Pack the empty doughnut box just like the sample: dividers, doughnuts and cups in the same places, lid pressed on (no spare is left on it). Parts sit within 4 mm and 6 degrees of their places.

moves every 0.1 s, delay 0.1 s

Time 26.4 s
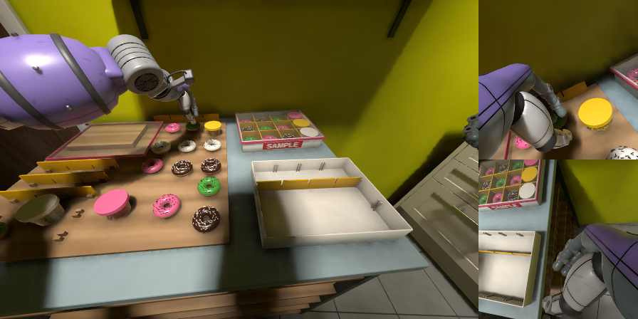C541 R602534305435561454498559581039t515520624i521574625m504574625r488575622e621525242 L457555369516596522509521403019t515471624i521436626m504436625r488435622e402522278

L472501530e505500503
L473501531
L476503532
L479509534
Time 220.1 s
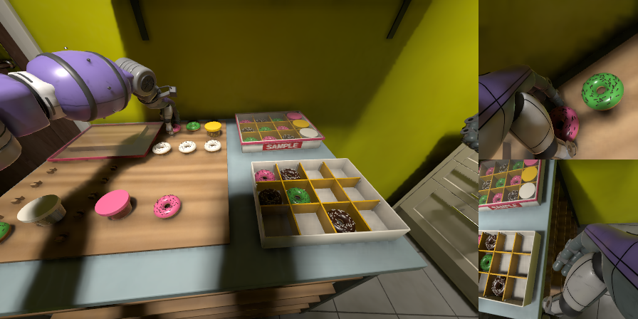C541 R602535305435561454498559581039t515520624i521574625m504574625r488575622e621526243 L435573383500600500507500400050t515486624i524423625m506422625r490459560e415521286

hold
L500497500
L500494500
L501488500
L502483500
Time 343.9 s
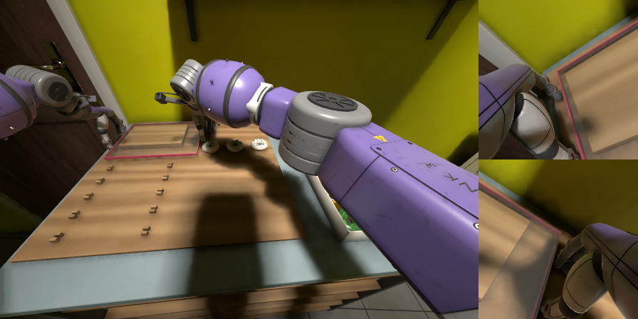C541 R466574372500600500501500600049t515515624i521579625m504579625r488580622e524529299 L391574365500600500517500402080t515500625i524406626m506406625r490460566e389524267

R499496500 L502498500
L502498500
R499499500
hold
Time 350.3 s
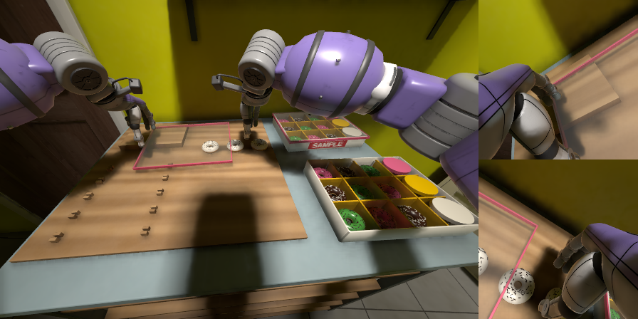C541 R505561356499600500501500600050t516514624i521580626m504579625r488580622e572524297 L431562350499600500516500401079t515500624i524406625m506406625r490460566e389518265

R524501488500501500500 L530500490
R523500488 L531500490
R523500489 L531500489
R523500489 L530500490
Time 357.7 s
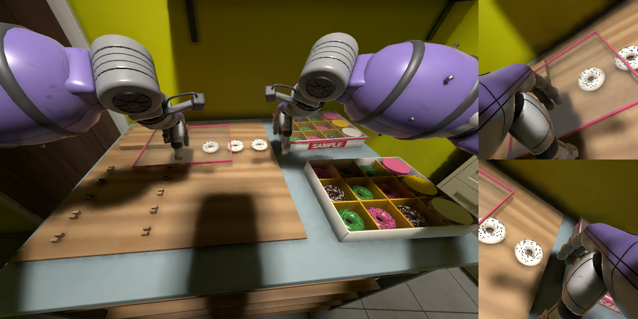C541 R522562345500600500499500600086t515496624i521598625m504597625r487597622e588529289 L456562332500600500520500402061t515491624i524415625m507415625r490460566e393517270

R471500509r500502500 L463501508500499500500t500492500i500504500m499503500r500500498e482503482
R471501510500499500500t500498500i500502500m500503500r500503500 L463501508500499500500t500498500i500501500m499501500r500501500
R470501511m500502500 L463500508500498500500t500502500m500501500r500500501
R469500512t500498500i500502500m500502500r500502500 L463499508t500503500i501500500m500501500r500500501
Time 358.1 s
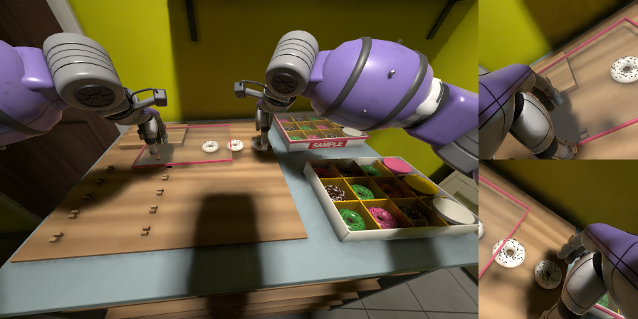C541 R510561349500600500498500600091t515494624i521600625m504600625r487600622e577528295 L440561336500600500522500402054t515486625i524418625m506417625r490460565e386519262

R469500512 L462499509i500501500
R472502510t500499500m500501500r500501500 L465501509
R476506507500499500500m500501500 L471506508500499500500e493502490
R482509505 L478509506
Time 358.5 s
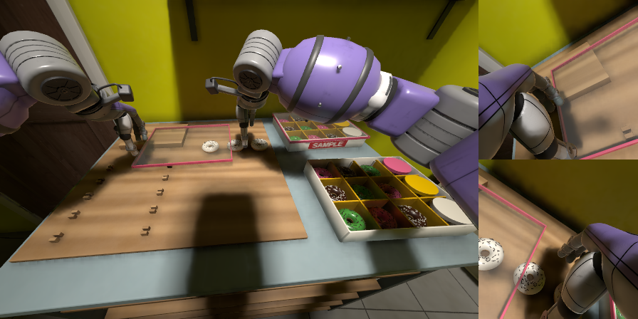C541 R497562354500600500498500600094t515492624i521602625m504601625r487602622e565528299 L425562339500600500523500403056t515489625i524418625m506418625r490460566e382521256

R489508504 L487508503
R495505502 L494505501
L498502500
hold
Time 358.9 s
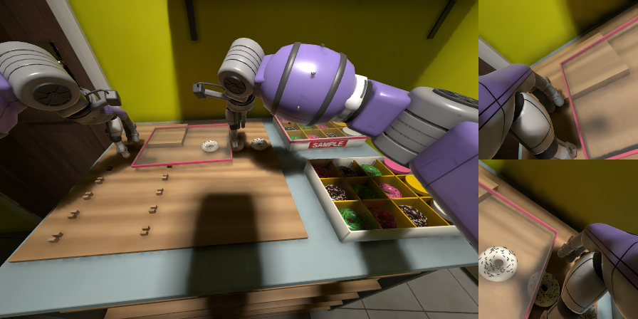C541 R493564355500600500497500600094t515492624i521602625m504602625r487602622e562528300 L420564340500600500524500403056t515489625i524418625m506418625r490460566e381521255

R500500500
hold
R500501500 L500501501
R500502500 L500502502
R501503500 L499503502t500501500i500499500m500499500
R501505500 L499504502
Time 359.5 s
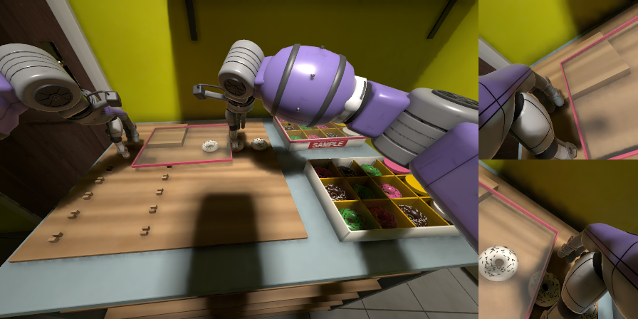C541 R493565355500600500497500600094t515492624i521602625m504602625r487602622e563529300 L420565341500600500524500403056t515489625i524418625m506418625r490460566e382522255

R501505500 L499505502t500502500i500498500m500498500
R501505500 L499506502i500498500m500498500
R501505500501500501500 L499506502t500502500i500498500m500498500
R500505500 L499505501
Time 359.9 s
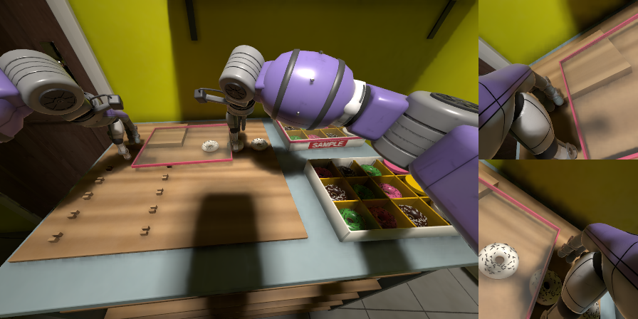C541 R493567355500600500497500600094t515492624i521602625m504602625r487602622e563530299 L419567342500600500524500403060t515490625i524416625m506416625r490460566e382523255

R500504500 L499505501
R500505500 L499505501
R500505500 L500505501
R500505500 L501506500501500500500
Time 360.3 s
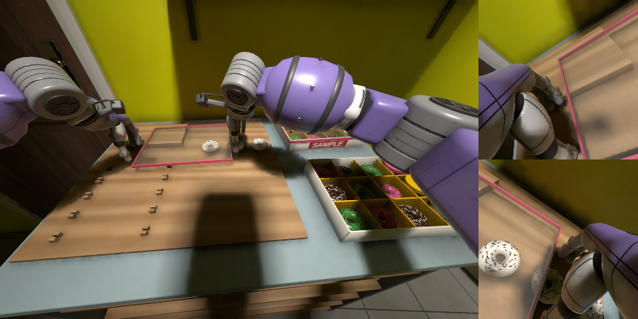C541 R493569355499600501497499600094t515492624i521602625m504602625r487602622e564531299 L419569342500600500524500403061t515491625i524415625m506415625r490460566e382523256

R501505500 L501505500
R501504500 L500504500
L500503500
R500501500
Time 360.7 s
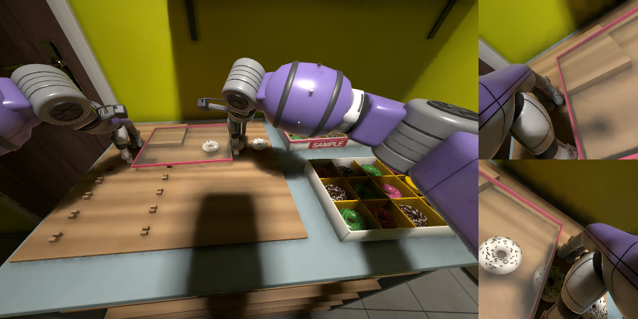C541 R494571355499600501497499600094t515492624i521602625m504602625r487602622e564532299 L419571342500600501524501403061t515491625i524415625m506415625r490460566e381524255

hold
hold
hold
L500499500
R499499500 L500498499
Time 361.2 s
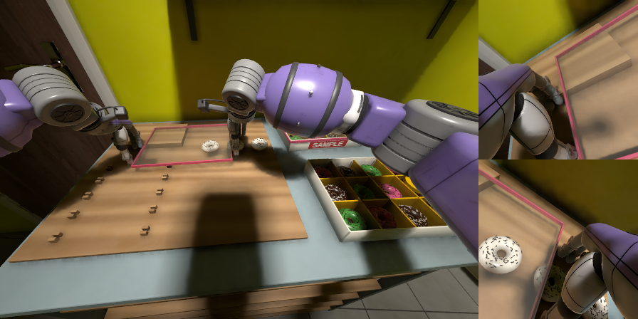C541 R494571355499600501497499600094t515492624i521602625m504602625r487602622e564532299 L419571342500600501524501403061t515491625i524415625m506415625r490460566e381524255

R498499500 L500498499
R498499500 L501498499
R499499500
hold
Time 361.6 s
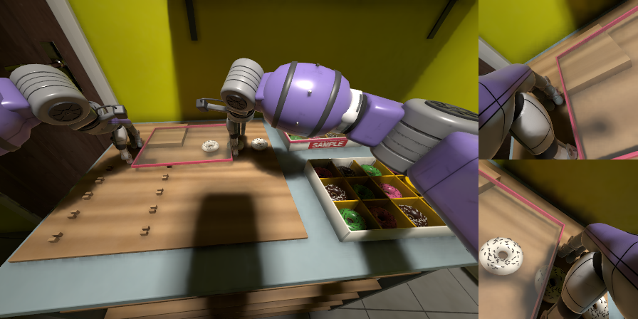C541 R493571355499600501497499600094t515492624i521602625m504602625r487602622e563532299 L419570342500600501524501403061t515491625i524415625m506415625r490460566e381524255

hold
hold
R498500500 L501500500
R495500499 L504500501
R494500499 L506500501
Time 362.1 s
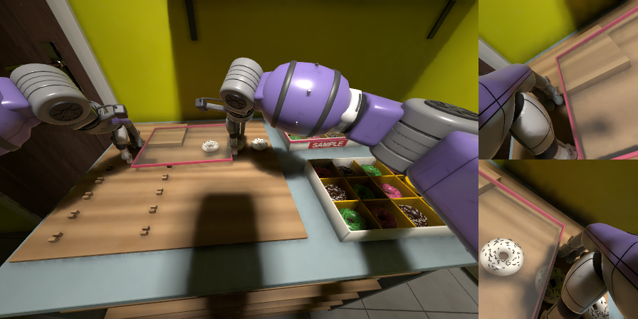C541 R492570355499600501497499600094t514492624i521602625m504602625r487602622e563532300 L420570342500600501524501403061t514491624i524415625m506415625r490460566e382524256

R493500499 L507500501
R492500498t503499500 L508500501t503501500
R493500498 L507500501t505501500
R493500498t507498501 L507500501t507501500
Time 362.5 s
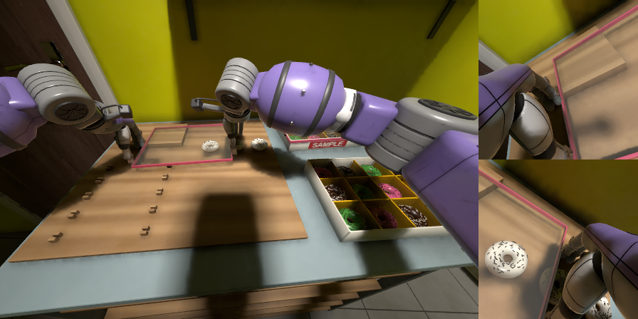C541 R491570355500600501498499600094t509493624i518602625m504602625r487602622e561532300 L422570342500600500524501403061t510491624i522415625m506415625r490460566e382524257

R493500498t509498501 L507499501t508501500i503500500
R492500498t511498500i504499501 L507499501t510501501
Rt513498500 L508499501t511501501i503499500
R492500498t515498500 Lt512501501i504499500
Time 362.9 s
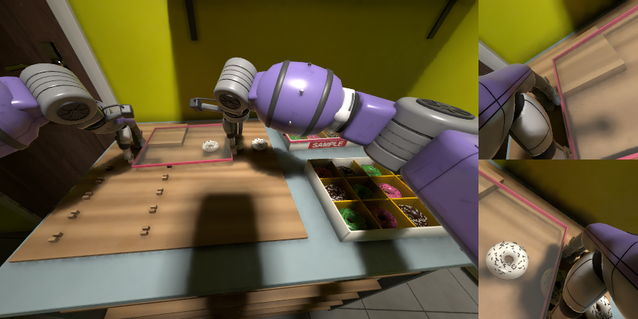C541 R491570355500600501498499600094t508493624i517603625m504602625r487602622e561532300 L422570342499600500525501403061t509491624i522415625m506415625r490460566e382524257

Rt516498500i505498501 L509500501t513501500
R491501497t517498500i506498501 Lt515501500i505500500
Rt518498500 Lt516501500
Rt520497500i507497501 Lt517502501i505500500
R491500497t521497500 Lt518502501
Rt522498500i508497501 Lt518502501i505500501
Rt523498499 Lt519501500i505500500
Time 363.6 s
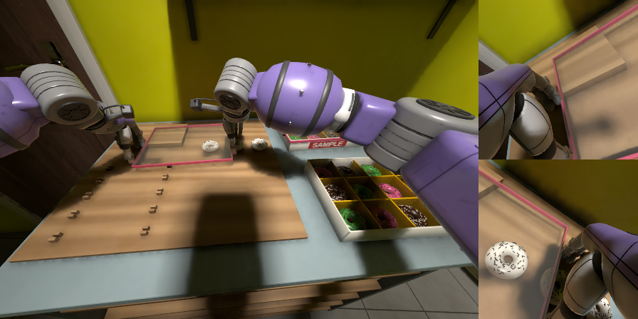C541 R491570355500600501498499600094t509493624i519602625m504602625r487602622e561532300 L422570342499600500525500403062t510492624i523415625m506415625r490460566e382524257

Rt524499499i508497501 Lt520501500i505500500
Rt523500499i508497501 L509499501t520501500i505500500
R490500497t522502500 Lt521501499i505500500
R490499497 L509498501t521501499i505500500
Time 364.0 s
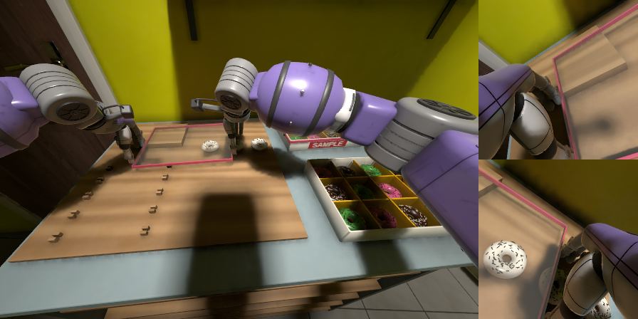C541 R491570355500600501498499600094t512493624i521602625m504602625r487602622e561532300 L421570342499600500525500403062t512492624i524415625m506415625r490460566e382524257

R490497496t520501500 L509497501t521501499
R491496496t519501500 L509495501t521501499
R491494497 L509493501t521501499
R491493497t518501500 L509492501i503499500
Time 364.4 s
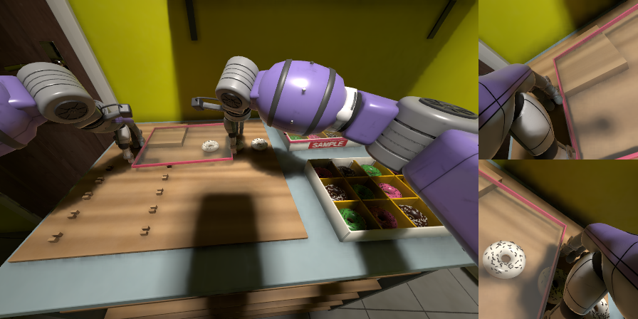C541 R492570355500600501497499600093t512494624i522602625m504602625r487602622e562531300 L421570342499600500524500403062t514492624i525415625m506415625r490460566e382524257

R490493497t517501500 L508492501t520500499
R490493496i505496501 L508492501
R491492496t517500500 L508492501t520500500
R491492497i504496502 L508491501i502498500
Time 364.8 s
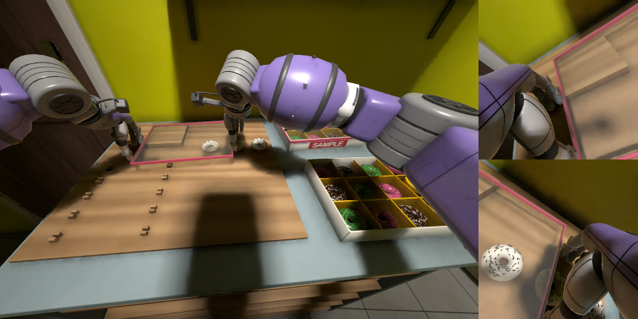C541 R492567355500600501498499600092t512495624i522603625m504602625r487602622e561530300 L421567342499600500524500403062t515492624i525415625m506415625r490460566e382523256

R491492497t516500500 L508491501t520499500
R491492497i504495502 L508492501i501498500
R492492497 L508492501t519499499
R492494497i503494502 L508493502
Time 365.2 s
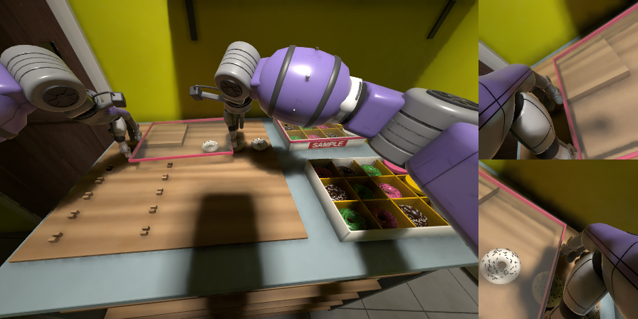C541 R492564355500600501498499600092t511495624i522603625m504602625r487602622e561528300 L421564342499600500524500403062t516492625i525415625m506415625r490460566e382522256

R491495496t516500500 L508494502t506498500i499501500m500501500
R491496496 L508495502t501494500i499504500m500503500r500500498
Rt515500501 L508496501t502490500i499505500m500505500r500500497
Lt504492500i501504500m500503499r500500497
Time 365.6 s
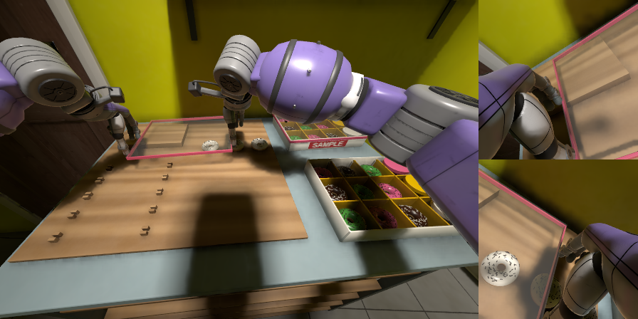C541 R491563355500600501497499600093t513493624i522601626m504602625r487602622e561527300 L421562342499600500524500403059t510490624i522415625m506417625r490460565e383522257

Rt513502501i503496501 Lt506496500i502503500m500500499r500500497
Rt512503500 Lt507498500i503503500m500498500r500500497
Ri503497501 Lt507500500i503503500
Li503502500m500498500r500499499
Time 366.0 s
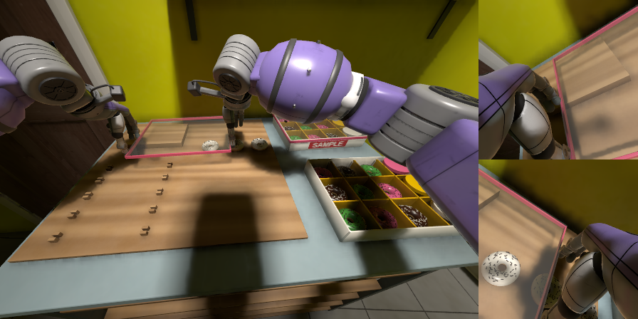C541 R491563355500600501497499600093t514493624i522600626m504602625r487602622e561527300 L421562342499600500525500403057t508488624i521414625m506418625r490460561e383521257

Ri503497501 Lt507501501m500498500r500499500
R493499498 L508499501r500500502
Rt511502501 L509499501t507501501i503502500
R493499497i503498501 L510499500r500500502
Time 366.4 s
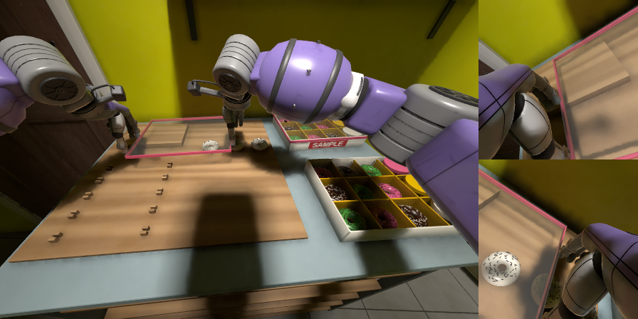C541 R491563355500600501498499600093t513493623i521601626m504602625r487602622e561527300 L422562342499600500525500403060t507489624i521414625m506416625r490459562e383521257

R494499496 L510499499
R496499496 L512498499r500500501
R497499496i504498500 L513498499r500500501
R498499495 L515499499t508501500
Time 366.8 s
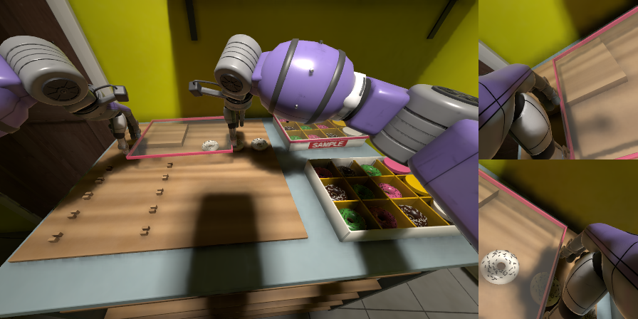C541 R492562354500600501498499600093t512493624i520601626m504602625r487602622e562527300 L423562341499600500525500403060t507489624i520414625m506416625r490459563e383521258

R499499494i504499500 L516499498r500500501
R500499493t512503501i505500499 L517499497t509501501
R502499493i505500499 L518499496
R502499493i506501499 L518499496m500499500
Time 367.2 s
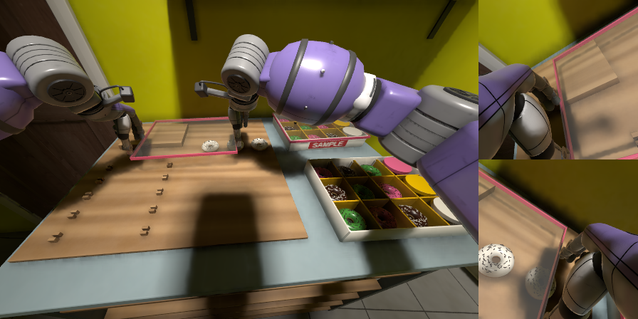C541 R496562353500600501498499600093t512492624i520600626m504602625r487602622e566528299 L427562340499600500525500403060t506490624i520414625m506416625r490459564e384521259

R503499493i506502498 L519499496
R504499493i506504498 L519499496
R505499494i507503498 L519499496
R506499493 L519499496
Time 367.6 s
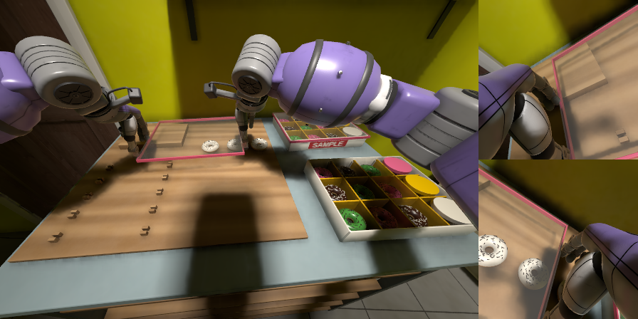C541 R501562351500600501498499600092t511496624i521604624m504602625r487602622e570528297 L431562338499600500525501403060t507489624i520414625m506415625r490459564e385521260

R506499493 L519499495
R506500492500500501500i505500501 L519499495
R506500492i505499501 L518499496
R506499493i505498501 L518499496
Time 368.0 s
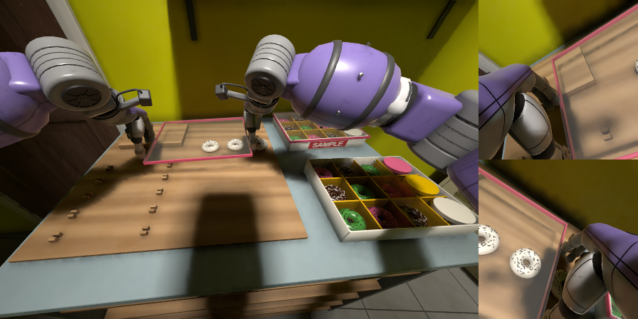C541 R506563348500600501499499600092t512497624i522605624m504602625r487602622e576528295 L437562336499600500525501403060t507489624i520414625m506415625r490459564e386521262

R506499494i505497501 L518499496500502499500
R506499494i504497501 L518499495
R506499493i504497502 L518499495
R507500493i504497502 L518498496
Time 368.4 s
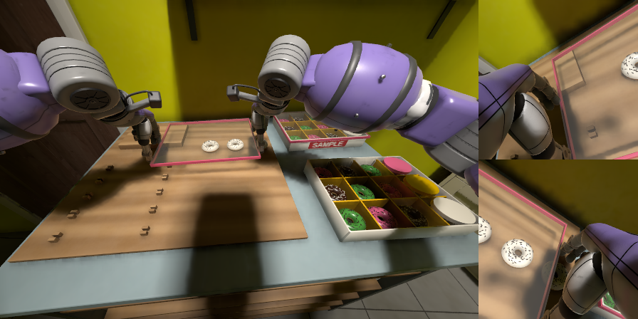C541 R511562346500600501499499600092t512496624i522604625m504602625r487602622e581529293 L442562334499600500525500403060t508490624i520414625m506415625r490459564e388520264

R507500494 L517499496
R507500494i503496501 L517499495
R506499493i503496501 L517499495
R507499494 L517499495
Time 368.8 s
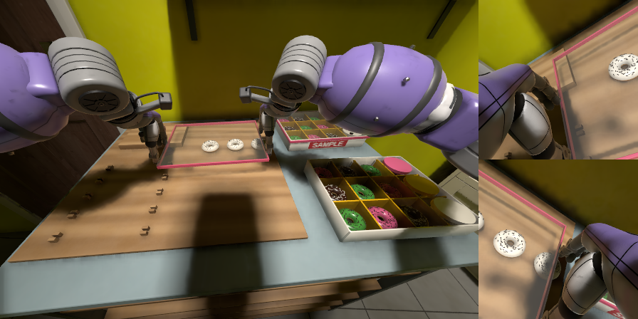C541 R516562344500600501499499600092t513494624i521601626m504602625r487602622e586529290 L446562333499600500525500403060t507490624i521414625m506415625r490459564e389520266

R507499494 L517499495
R507500494i504500500 L517499495
R507500494 L517498496500502500500
R507499494i503501499 L517498497
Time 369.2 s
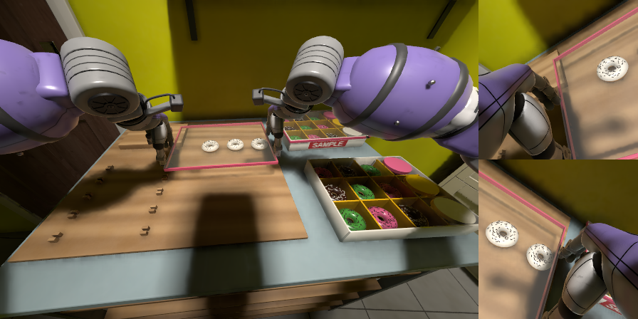C541 R521563343500600501498499600093t513493624i521600626m504602625r487602622e590529287 L451562331499600500524500403060t508490624i521414625m506415625r490459564e392520269

R508499494i503501499 L517498496
R508499494i503501499 L517499495
R508499494t510502501i504502499 L517499495
R507499493500500500500i504503498 L516499495
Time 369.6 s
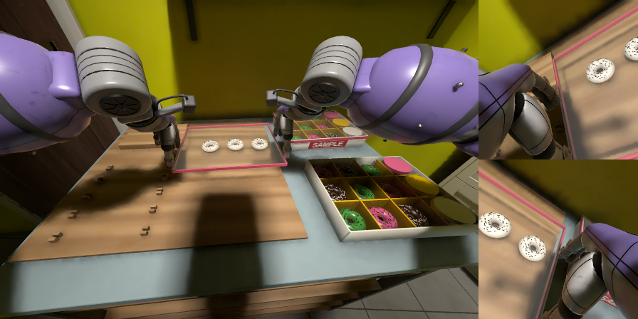C541 R527562341499600501498499600093t513493624i521600626m504602625r487602622e595530284 L457562329499600500524500403060t508490624i521414625m506415625r490459564e395519272

R507499493i504504497 L516499496
R507499494i504505497 L516499496
R508500494i503505497 L516499495
R508500494 L517499495
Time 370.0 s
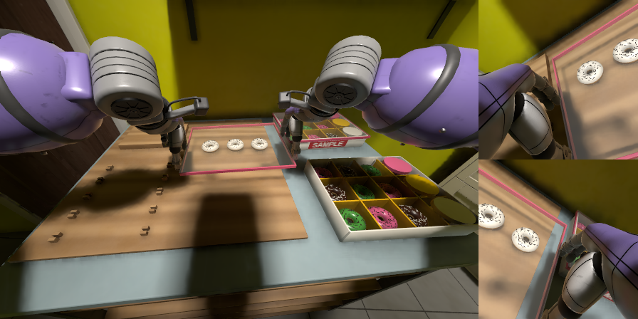C541 R532562338500600501499499600092t513495625i522604623m504602625r487602622e599530280 L461562327499600500524500403060t509490624i521414625m506415625r490459564e397519274

R508499494i502502500 L517499495
R508499495 L516499495
R507500495i502500501 L515499496500502499500
R508500495i502499501 L516500496
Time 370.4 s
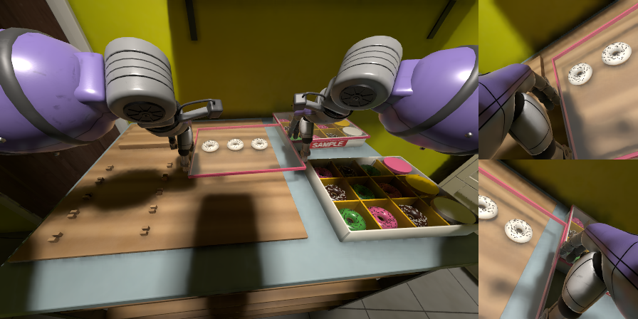C541 R537562336500600501499499600092t513496625i522605624m504602625r487602622e603530276 L466562325499600500523500403060t509490624i521414625m506415625r490459564e401518277

R508499494 L516500496
R509499494i502499501 L517499495
R508500495i502498501 L516499495
R508500495 L516499495
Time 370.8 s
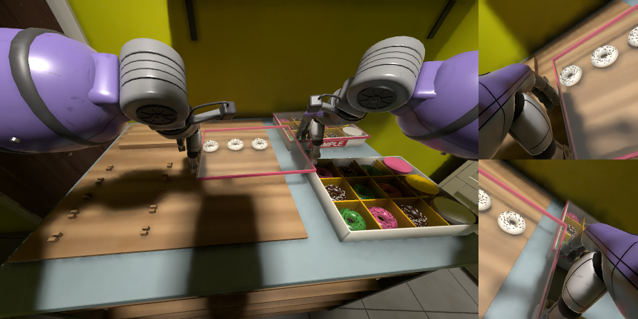C541 R542562334500600501499499600092t513495625i521604625m504602625r487602622e606530272 L472562323499600500523500403060t509490624i521414625m506415625r490459564e404518280

R508499495i502498501 L515499495
R508499494i502498501 L515499495
R507499495 L515499496
R506500496t509500500 L514499497
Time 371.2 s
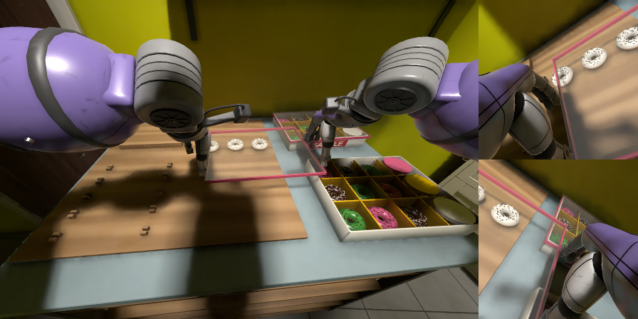C541 R547562333500600501499499600092t513495624i521603625m504602625r487602622e610530268 L476562321499600500523500403060t509490624i522414625m506415625r490459564e408518282

R504500496 L513499497
R503500495i502498501 L512499497
R501500496 L512499497
R500500497 L511499498
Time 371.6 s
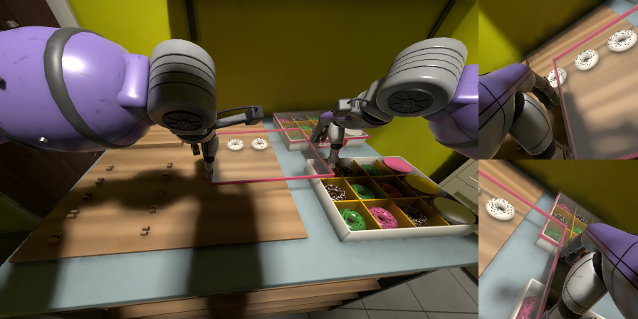C541 R550562331500600501499499600092t513494624i520602625m504602625r487602622e612530265 L480562320499600500523500403060t509490624i521414625m506415625r490459564e411518284

R499500497499500501500 L510499499
R497500497 L509499499
R495500497i503498500 L509499499
hold
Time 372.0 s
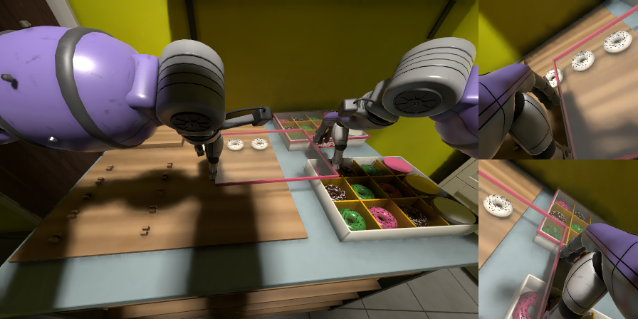C541 R551562330500600500499500600092t511495624i519602625m504602625r487602622e612530263 L482562320499600500523500403060t508490624i521414625m506415625r490459564e413518285

Ri504498500
Ri505498501
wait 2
Rt512500500i506497501 L506498500
L507498500
hold
